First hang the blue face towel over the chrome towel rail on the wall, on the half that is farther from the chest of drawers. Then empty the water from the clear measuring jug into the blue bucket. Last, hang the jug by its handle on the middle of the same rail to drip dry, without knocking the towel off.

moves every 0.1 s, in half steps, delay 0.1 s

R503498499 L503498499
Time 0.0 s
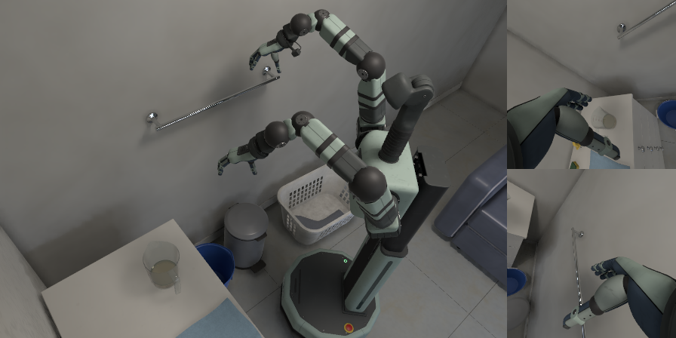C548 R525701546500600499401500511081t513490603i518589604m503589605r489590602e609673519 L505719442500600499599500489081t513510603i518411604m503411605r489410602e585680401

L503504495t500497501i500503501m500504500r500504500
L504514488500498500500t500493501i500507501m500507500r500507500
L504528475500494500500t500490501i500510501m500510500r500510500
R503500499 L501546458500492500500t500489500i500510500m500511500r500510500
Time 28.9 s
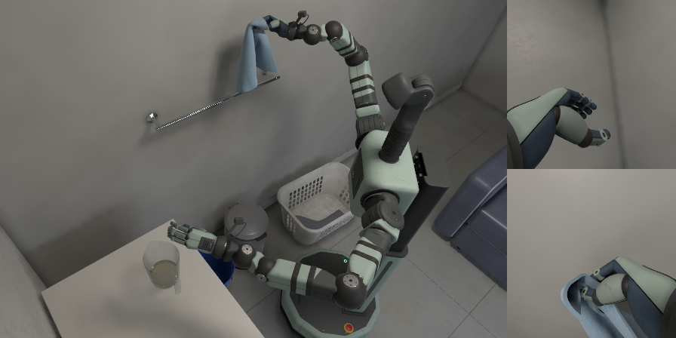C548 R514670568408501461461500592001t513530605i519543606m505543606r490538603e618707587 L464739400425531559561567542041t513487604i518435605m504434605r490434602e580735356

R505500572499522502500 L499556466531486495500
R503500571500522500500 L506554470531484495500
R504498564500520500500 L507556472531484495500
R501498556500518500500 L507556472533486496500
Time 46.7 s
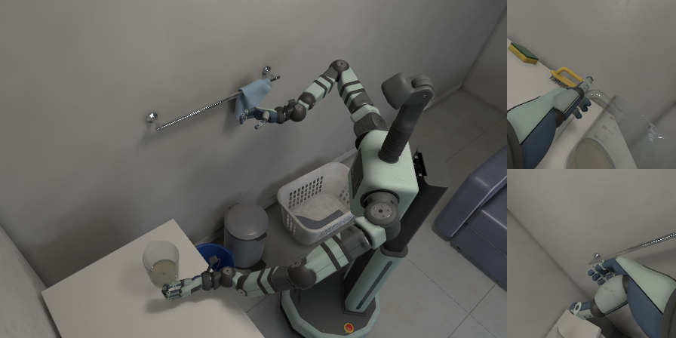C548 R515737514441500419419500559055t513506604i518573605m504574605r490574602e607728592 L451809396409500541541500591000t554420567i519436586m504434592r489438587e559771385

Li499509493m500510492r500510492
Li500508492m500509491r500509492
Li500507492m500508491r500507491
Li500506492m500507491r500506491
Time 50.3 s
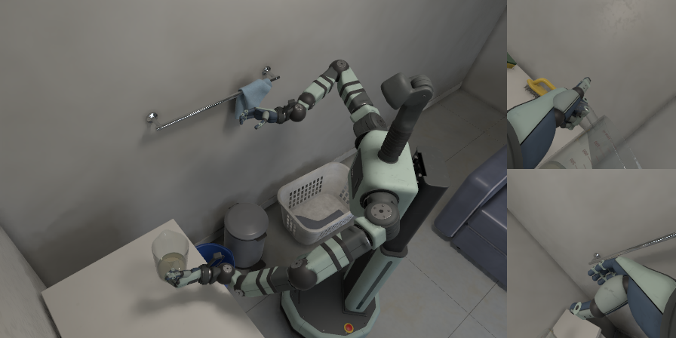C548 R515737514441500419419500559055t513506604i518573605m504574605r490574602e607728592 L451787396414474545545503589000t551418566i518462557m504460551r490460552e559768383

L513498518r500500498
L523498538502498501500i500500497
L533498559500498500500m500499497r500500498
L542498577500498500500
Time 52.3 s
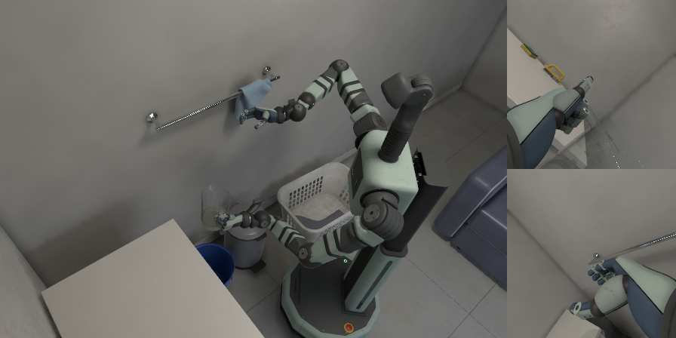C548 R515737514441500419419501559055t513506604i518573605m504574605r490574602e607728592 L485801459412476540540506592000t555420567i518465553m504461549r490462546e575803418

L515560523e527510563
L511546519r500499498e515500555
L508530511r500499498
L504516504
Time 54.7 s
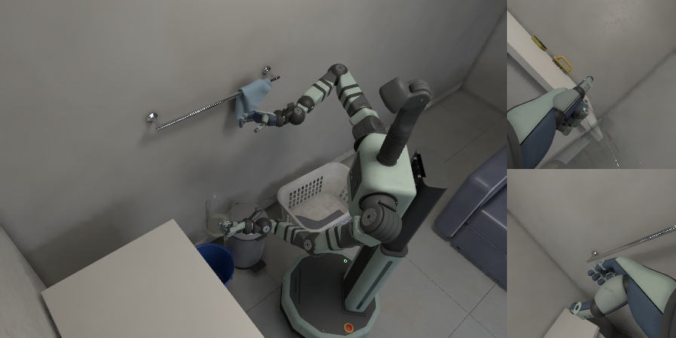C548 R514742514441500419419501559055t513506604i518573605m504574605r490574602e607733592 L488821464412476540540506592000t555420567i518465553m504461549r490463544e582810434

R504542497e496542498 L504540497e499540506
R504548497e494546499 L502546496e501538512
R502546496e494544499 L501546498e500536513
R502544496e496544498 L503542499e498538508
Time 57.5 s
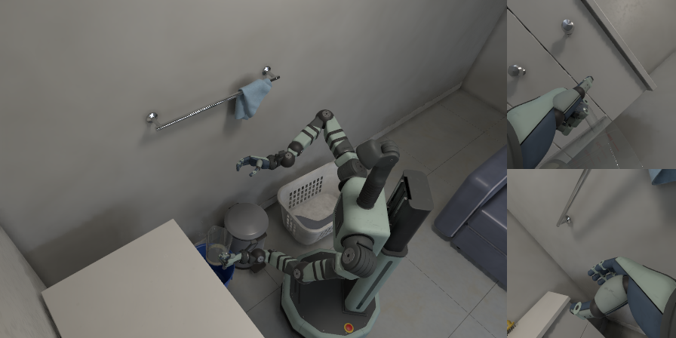C548 R515805514441500419419501559055t513506604i518573605m504574605r490574602e606795592 L488884464412476540540506592000t555420567i518465553m504461549r490463544e582871436

R503538499e498538499 L501536498e499540502
R503538499e498540499 L501536498e498538504
R502538496e496540498 L501538498e498538504
R502536496e498540499 L501536498e499540502
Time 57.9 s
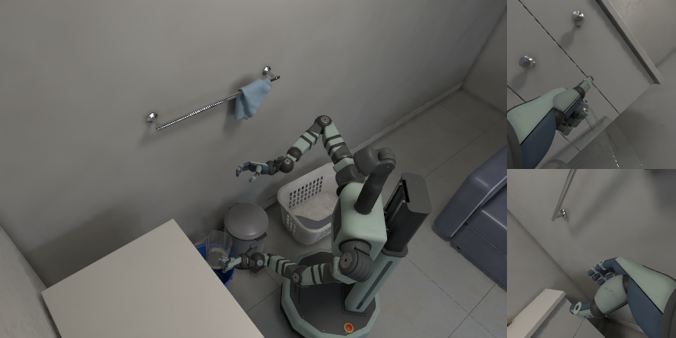C548 R515814514441500419419501559055t513506604i518573605m504574605r490574602e606804592 L488893464412476540540506592000t555420567i518465553m504461549r490463544e582880436

R501536498e498540499 L503536499e499540502
R503540499e498540499 L503538499e499540502
R503538499e498540499 L501536498e499540502
R504536497e498540499 L501534498r500499498e499538502
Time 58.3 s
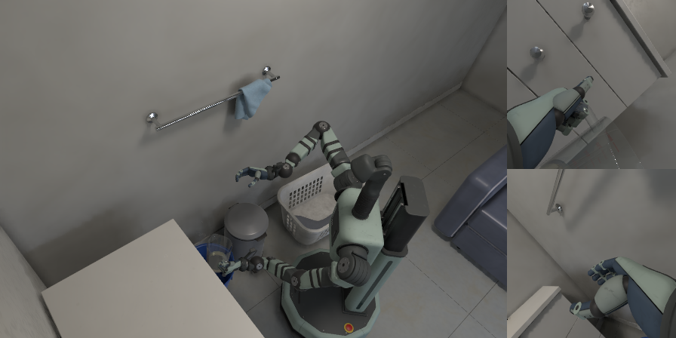C548 R515823514441500419419501559055t513506604i518573605m504574605r490574602e606812592 L488902464412476540540506592000t555420567i518465553m504462549r490463544e582888436

R501538498e498540499 L501536498e499538502
R501538498e498538499 L501536498e499538502
R504536497e498538499 L501534498e499540502
R504530497e500536500 L503530499e497540496
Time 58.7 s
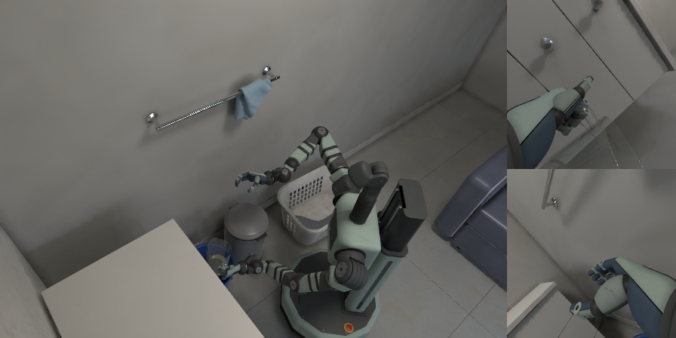C548 R515831514441500419419501559055t513506604i518573605m504574605r490574602e606821592 L488910464412476540540506592000t555420567i518465553m504462549r490464543e582897436

R501522498e501532498 L503524499e496540489
R501518498e500524500 L501516498e499530493
R503512499e498514499 L501510498e500516500
Le500504504
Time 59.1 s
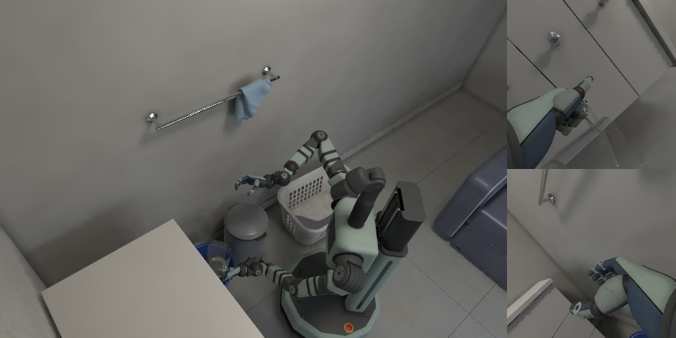C548 R515836514441500419419501559055t513506604i518573605m504574605r490574602e607828592 L488915464412476540540506592000t555420567i518465553m504462549r490464543e582905434

Li501500497
R502500496
hold
hold
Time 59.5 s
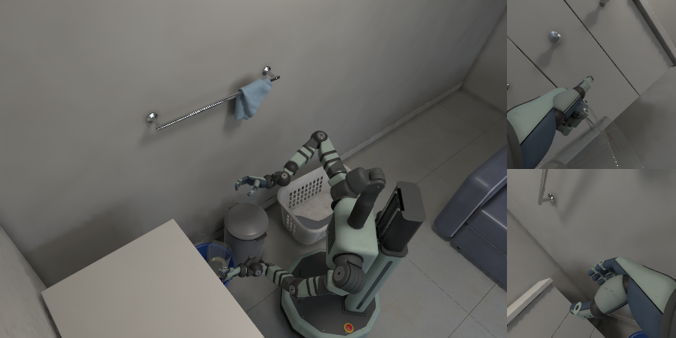C548 R515837514441500419419501559055t513506604i518573605m504574605r490574602e607828592 L488916464412476540540506592000t555420567i518465553m504462549r490464543e582906434

hold
hold
Le488494501
L501498498
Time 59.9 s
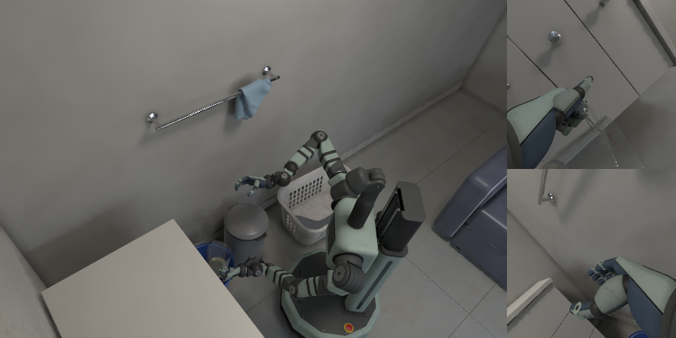C548 R515837514441500419419501559055t513506604i518573605m504574605r490574602e607828592 L489916464411476540540506592000t555420567i518465553m504462549r490464543e582906434

Le482490500
L501498498500500500500
L499496497498502499500
L498496499493504496500e487498480
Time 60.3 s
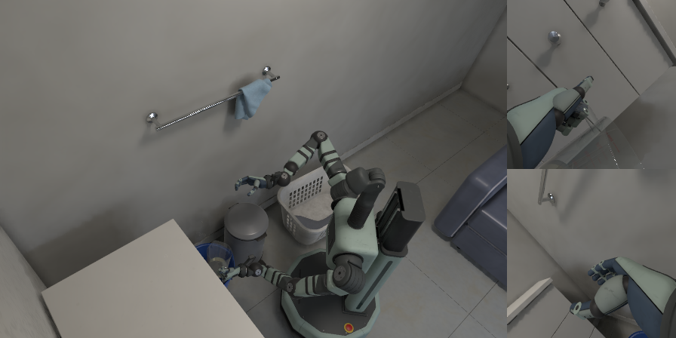C548 R515837514441500419419501559055t513506604i518573605m504574605r490574602e607828592 L488916464412476540540507591000t555420567i518465553m504462549r490464543e579904433

L495496497485506495500
L493496496479508494500
L492498498473510491500
L489496499471512490500
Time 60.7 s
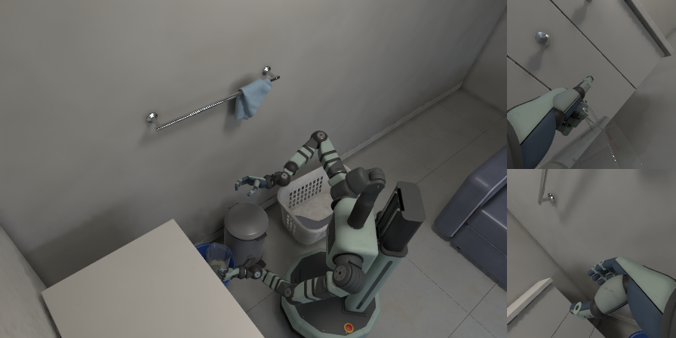C548 R515837514441500419419501559055t513506604i518573605m504574605r490574602e607828592 L487916464413486547545517588000t555420567i518465553m504462549r490464543e577904426

L488494496470512489500
L490496497470510489500
L489500499470510489500
L488506501470510489500
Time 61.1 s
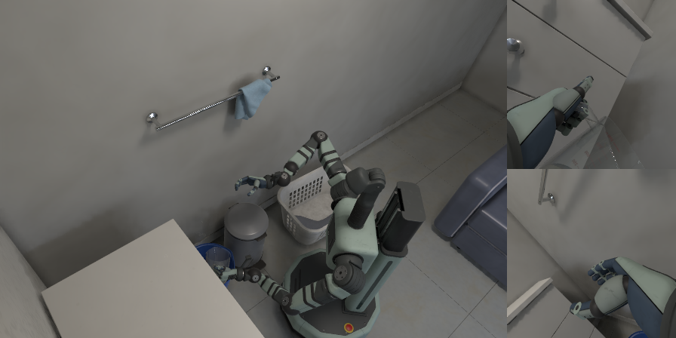C548 R515837514441500419419501559055t513506604i518573605m504574605r490574602e607828592 L484916464417505555554533578000t555420567i518465553m504462549r490464543e572901414

L487512503469506491500
L487522507466504492500
L486528511466502492500
L486532511466500492500
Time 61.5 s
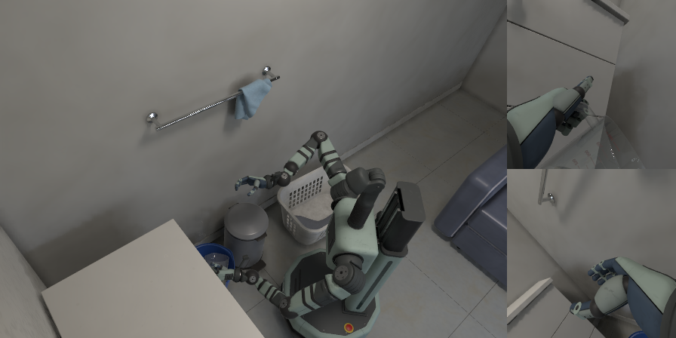C548 R515837514441500419419501559055t513506604i518573605m504574605r490574602e607828592 L481921465420524555559547565000t555420567i519465553m504462549r490464543e569898409

L485534513468500493500
L488530514468500493500
L493512519470500494500
L496494522474500494500
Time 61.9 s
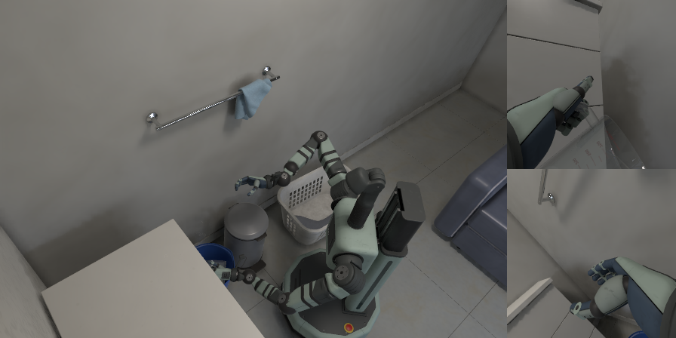C548 R515837514441500419419501559055t513506604i518573605m504574605r490574602e607828592 L479929468422540548562559552000t555420567i519465553m504462549r490464543e568897413

L495486524476500495500
L496488525476500495500m500499497
L496488525476500495500e490492511
L496488525476500495500
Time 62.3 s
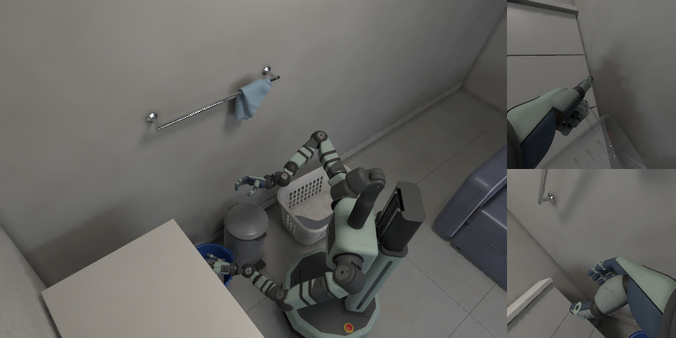C548 R515837514441500419419501559055t513506604i518573605m504574605r490574602e607828592 L477927474423551539564565540000t555420567i519465553m504462549r490464543e565894415

L497488523476500495500
L496488525476500495500
L496492525476500495500i500500497
L496492527476500495500
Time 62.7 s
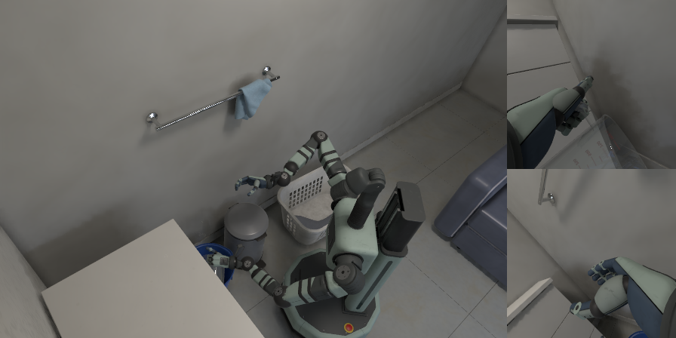C548 R515837514441500419419501559055t513506604i518573605m504574605r490574602e607829592 L476926479425560529567569528000t555420567i519465552m504462549r490464543e563892418

L496496525476500495500
L497498528476500495500
L497502528476500495500i501500497
L495502529476500495500
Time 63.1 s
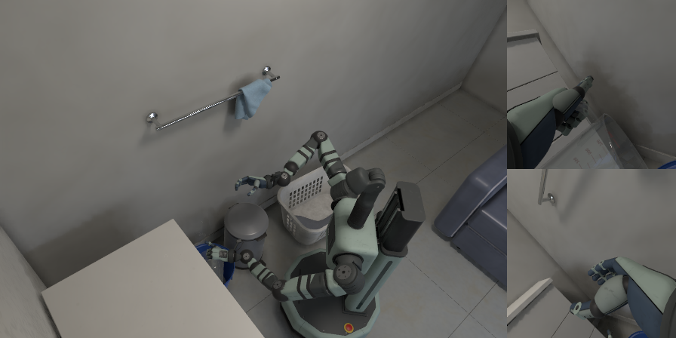C548 R515837514441500419419501559055t513506604i518573605m504574605r490574602e607829592 L475926485428567518569571515000t555420567i518466551m504462549r490464543e561889423

L495502529476500495500
L496502530476500495500
L496502530476498495500
L495502529476498495500
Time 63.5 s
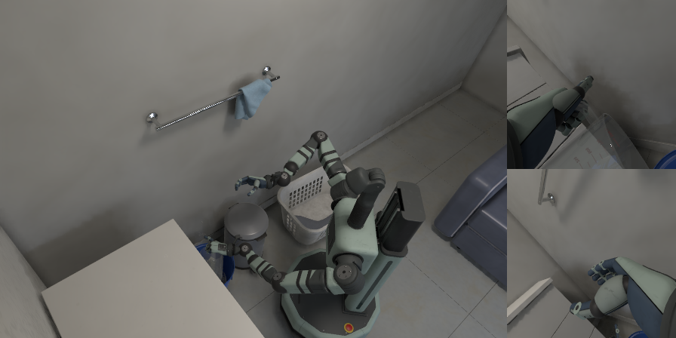C548 R515837514441500419419501559055t513506604i518573605m504574605r490574602e607829592 L474927491430571505571570503000t555420567i519466551m504462549r490464543e560887431

L496502527476500495500
L496502527476500495500
L496502527478500496500
L496500525482500496500
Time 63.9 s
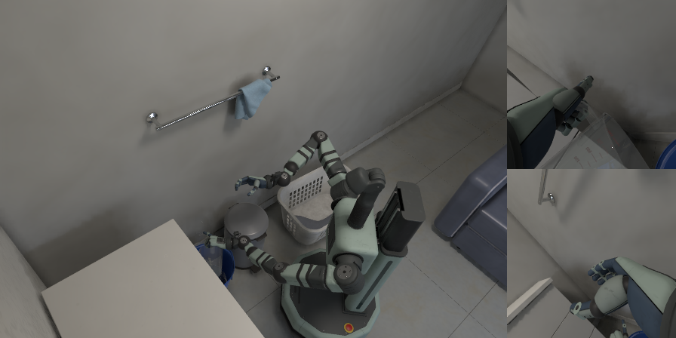C548 R515837514441500419419501559055t513506604i518573605m504574605r490574602e607828592 L473929497432573492574567491000t555420567i519466551m504462549r490464543e562884441

L497500519485500495500
L500500513488500496500
L501498507492500498500
L501498503
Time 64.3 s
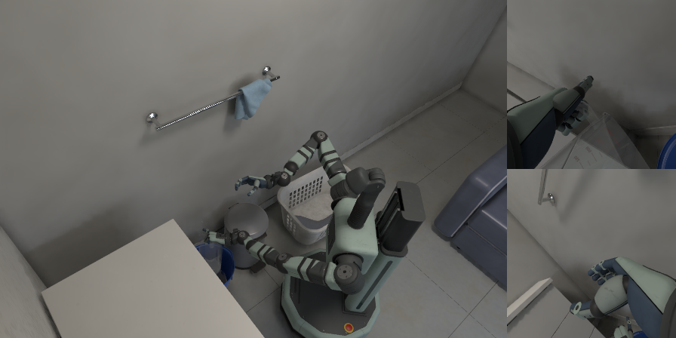C548 R515837514441500419419501559055t513506604i518573605m504574605r490574602e607828592 L472929501434574484575564484000t555420567i519466551m504462549r490464543e565882451

L502496501
hold
hold
hold
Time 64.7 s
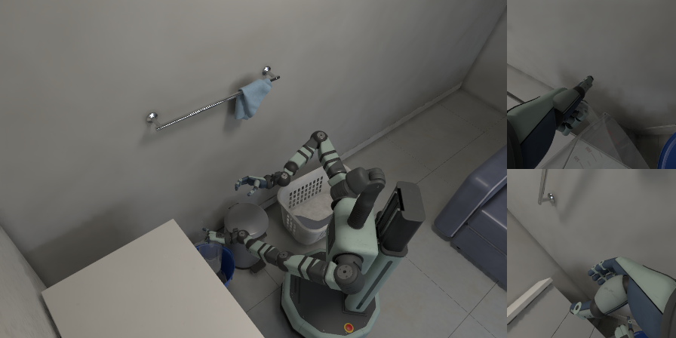C548 R515837514441500419419501559055t513506604i518573605m504574605r490574602e607828592 L472929501434574484575564483000t555420567i519466551m504462549r490464543e566881453

hold
L504496497497500501500
L504496497500500500500
L504492493504500500500
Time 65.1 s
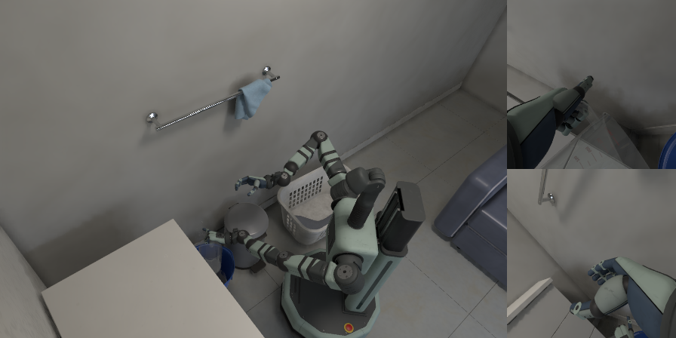C548 R515837514441500419419501559055t513506604i518573605m504574605r490574602e607828592 L472929501434573483575564483000t555420567i519466551m504462549r490464543e566881453

L504484484510500503500
L506474474518500504500
L510464467526500506500
L509458460530500506500
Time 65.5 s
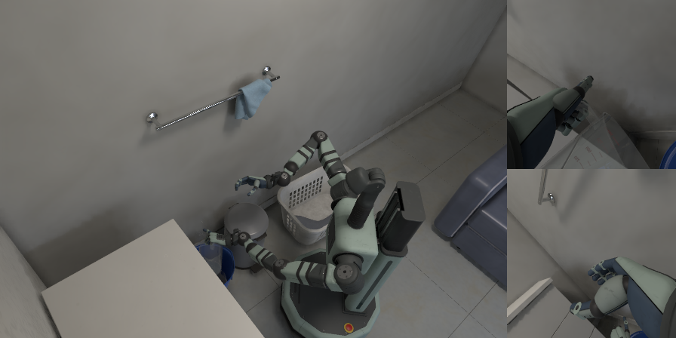C548 R515837514441500419419501559055t513506604i518573605m504574605r490574602e607828592 L473926498433573491574567490000t555420567i519466551m504462549r490464543e562882444

L510456458533500505500
L510456458535500506500
L510456458534500508500
L510458458532500507500
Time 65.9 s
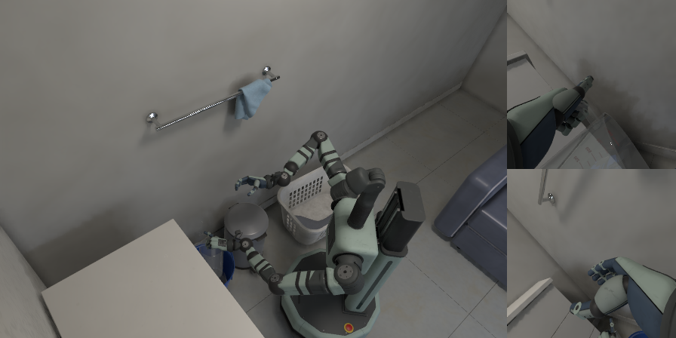C548 R515837514441500419419500559055t513506604i518573605m504574605r490574602e607829592 L474916489429570510571570508000t555420567i519466551m504462549r490464543e556882427

L510458458532502507500e500504446
L510456458534500508500
L511460461535500506500
L511462465535502506500
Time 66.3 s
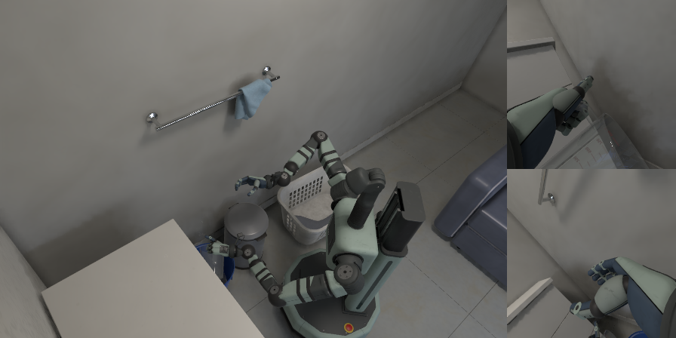C548 R515837514441500419419501559055t513506604i518573605m504574605r490574602e607829592 L476907481426561527567570526000t555420567i519466551m504462549r490464543e556882415

L510466467535502506500
L512472472533502505500
L512476479533502505500
L512478484535502506500e512516484
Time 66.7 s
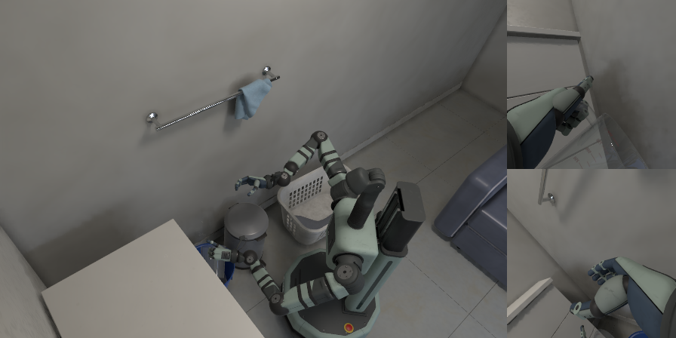C548 R515837514441500419419501559055t513506604i518573605m504574605r490574602e607829592 L478900475424549543565563543000t555420567i519466551m504462548r490464543e557882406

L512482484533502505500
L514482485533504505500
L514480485535504506500
L513480487535504506500
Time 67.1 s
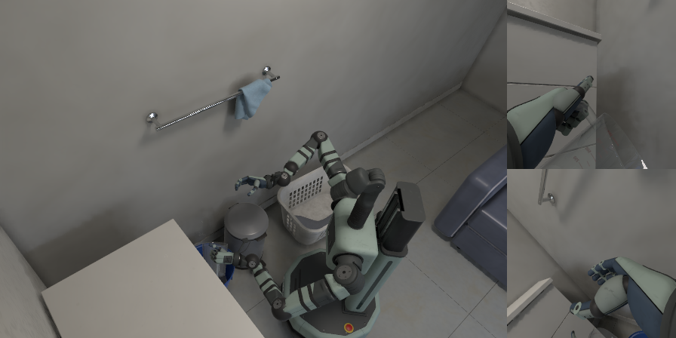C548 R515837514441500419419501559055t513506604i518573605m504574605r490574602e607829592 L481896472424534555564553556000t555420567i519466551m504462548r490464543e559884402

L512482486533504505500
L512482484536504504500
L513482487535502506500
L513482488531502504500
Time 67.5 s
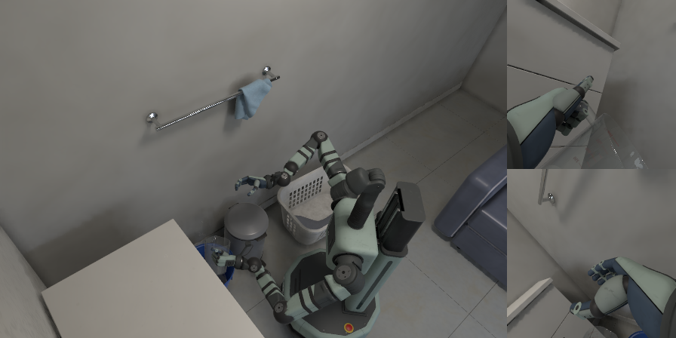C548 R515837514441500419419500559055t513506604i518573605m504574605r490574602e607829592 L483892469424515563564538567000t555420567i519466551m504462548r490464543e561886399

L512486490527502504500e512514499
L509486491522502504500
L507492495516502504500
L504494496511502501500
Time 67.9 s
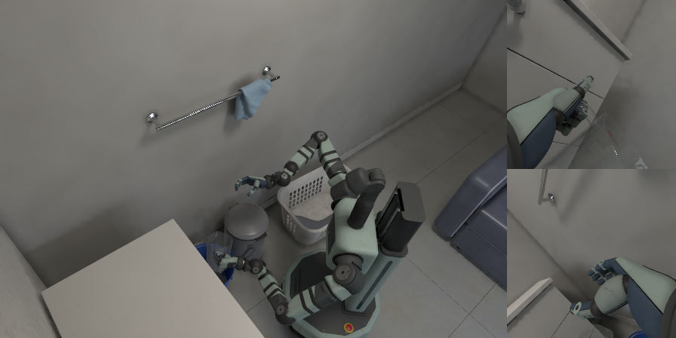C548 R515837514441500419419501559055t513506604i518573605m504574605r490574602e607829592 L485888468425500566564527572000t555420567i519466551m504462548r490464543e563889399

L504496497506500501500
hold
hold
hold
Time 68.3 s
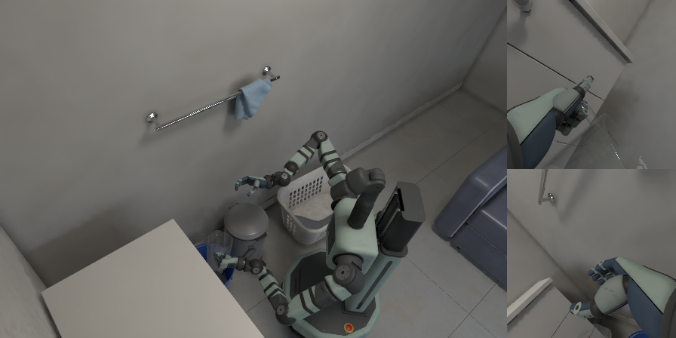C548 R515837514441500419419501559055t513506604i518573605m504574605r490574602e607829592 L485888467425497566564525573000t555420567i519466551m504462548r490464543e564889399

hold
L500498500
L499498502
hold
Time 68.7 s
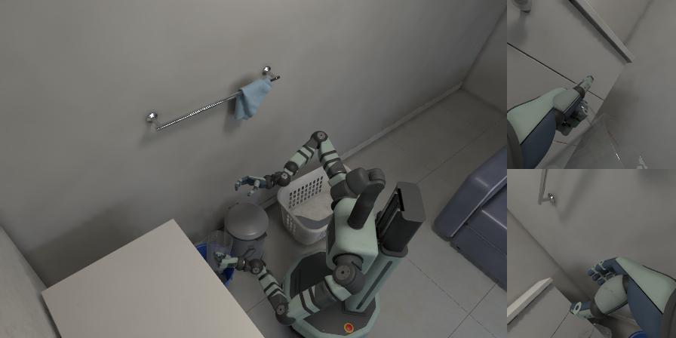C548 R515837514441500419419501559055t513506604i518573605m504574605r490574602e607829592 L485888467425498566564525573000t555420567i519466551m504462548r490464543e564889399

L503498499
hold
hold
hold
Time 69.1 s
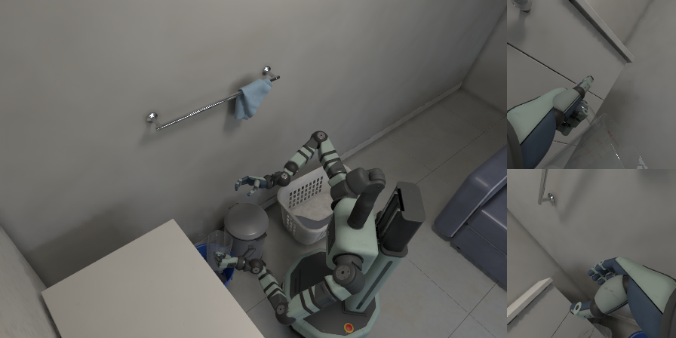C548 R515837514441500419419501559055t513506604i518573605m504574605r490574602e607829592 L485888468425497566564525573000t555420567i519466551m504462548r490464543e564889399

R503492499e498494499 L501492498e500494500
R503484499e498486499 L501484498e500486500
R501478498e496480498 L503476499e502480501
R501472498e496474498 L502470501e502474501
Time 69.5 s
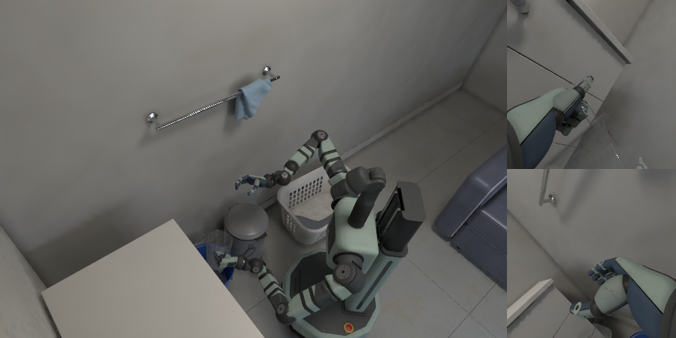C548 R515835514441500419419500559055t513506604i518573605m504574605r490574602e607827592 L485886468425498566564525573000t555420567i519466551m504462548r490464543e564888399

R503466499e498466499 L502466501e500466500
R503458499e498460499 L501458498e498460499
R503452499e498456499 L501452498e499456497
R501446498e498452499 L501446498e499454497
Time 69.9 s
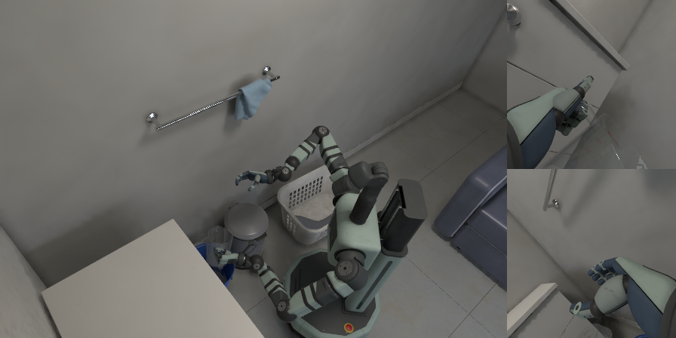C548 R515827514441500419419500559055t513506604i518573605m504574605r490574602e607820592 L485878468425498566564525573000t555420567i519466551m504462548r490464543e564881399

R501450498e498454499 L501450498e499454497
R501454498e498456499 L503454499e498456499
R503456499e498458499 L503456499e500458500
R503456499e498458499 L503456499e500458500
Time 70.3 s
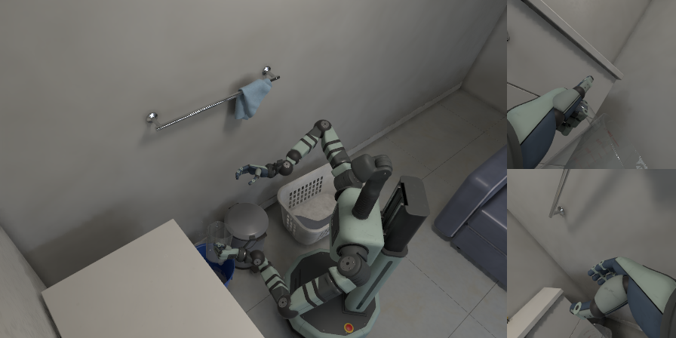C548 R515816514441500419419501559055t513506604i518573605m504574605r490574602e607810592 L485868468425498566564525573000t555420567i519466551m504462548r490464543e563871399

R504458497e496458498 L503458499e500458500
R502456496e496458498 L501456498e500458500
R501456498e498458499 L501454498e500458500
R503456499e498458499 L501456498e500458500
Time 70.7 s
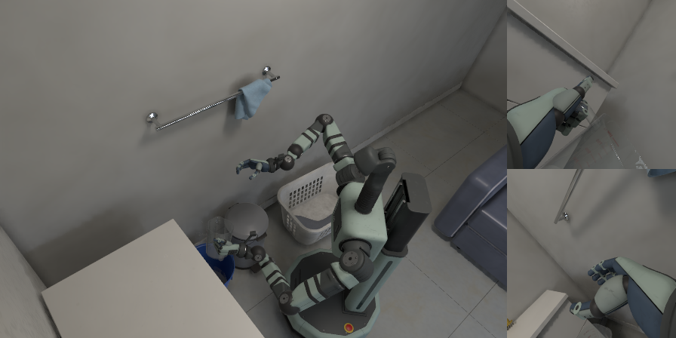C548 R515807514441500419419500559055t513506604i518573605m504574605r490574602e607801592 L485858468425498566564525573000t555420567i519466551m504462548r490464543e563862399

R503460499e498460499 L503460499e500460500
R503456499e498460499 L503458499e500460500
R501458498e496460498 L503456499e500460500
R501460498e496460498 L501458498e500460500
